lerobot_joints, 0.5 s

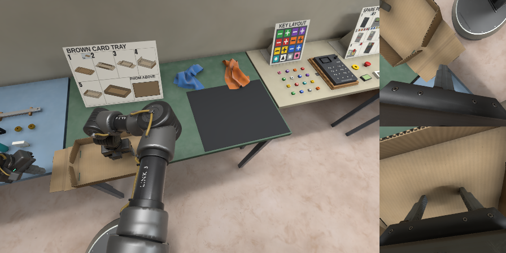R joints 83 15 -110 91 -68 -7 159, 500 -121 795, 0 0 -100, 13 -99 0, 80. L joints 96 36 -121 120 -48 -9 28, 440 181 862, 5 -26 -97, -63 74 -23, 0. Torso joints 739. Base. Camera 185 -362 1606, 47 -9 -88, -12 -99 4
{"right_j1.pos": 82.9, "right_j2.pos": 14.8, "right_j3.pos": -109.8, "right_j4.pos": 91.2, "right_j5.pos": -68.4, "right_j6.pos": -7.4, "right_j7.pos": 159.0, "right_grip.pos": 73, "left_j1.pos": 96.3, "left_j2.pos": 35.6, "left_j3.pos": -121.1, "left_j4.pos": 120.5, "left_j5.pos": -48.2, "left_j6.pos": -9.3, "left_j7.pos": 28.2, "left_grip.pos": 0, "t1.pos": 739.3, "forward.pos": 0.0, "left.pos": 0.0, "turn_left.pos": 0.0}

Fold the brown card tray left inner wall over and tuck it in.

{"right_j1.pos": 82.4, "right_j2.pos": 14.7, "right_j3.pos": -110.1, "right_j4.pos": 90.6, "right_j5.pos": -68.0, "right_j6.pos": -7.6, "right_j7.pos": 158.5, "right_grip.pos": 73, "left_j1.pos": 90.4, "left_j2.pos": 46.5, "left_j3.pos": -123.3, "left_j4.pos": 122.1, "left_j5.pos": -36.9, "left_j6.pos": -11.5, "left_j7.pos": -4.6, "left_grip.pos": 0, "t1.pos": 738.9, "forward.pos": 0.1, "left.pos": 0.0, "turn_left.pos": 0.0}
